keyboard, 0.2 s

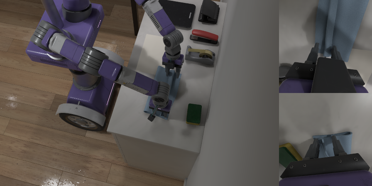R 21 1368 544, 0 100 0, -95 0 31, 42. L 90 1365 750, 2 96 -26, -94 11 31, 42. Camera 2199, -5 90 43, 100 6 0

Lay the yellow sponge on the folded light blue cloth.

R> d1 r1 L> r1
